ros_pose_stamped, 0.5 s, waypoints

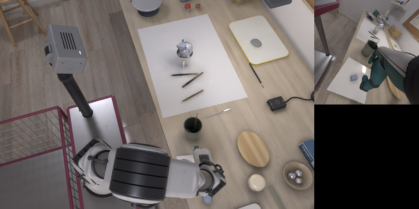R 616 -163 104, 0 0 -100, 27 96 0, 28, tips 16 17 107, 16 77 108, 6 43 74, -10 40 66. Camera 437 -449 1153, 9 49 -87, 96 -28 -6
pose: {position: {x: 0.6155, y: -0.1631, z: 0.1045}, orientation: {x: -0.134, y: -0.991, z: 0.001, w: 0.001}}
gripper: {position: 0.0276}
thumb: {thumb_x: 0.0161, thumb_y: 0.0174, thumb_z: 0.1069}
index: {index_x: 0.0161, index_y: 0.0767, index_z: 0.1078}
middle: {middle_x: 0.0062, middle_y: 0.0431, middle_z: 0.0744}
ring: {ring_x: -0.0101, ring_y: 0.0399, ring_z: 0.0660}

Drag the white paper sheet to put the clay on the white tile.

finished: true
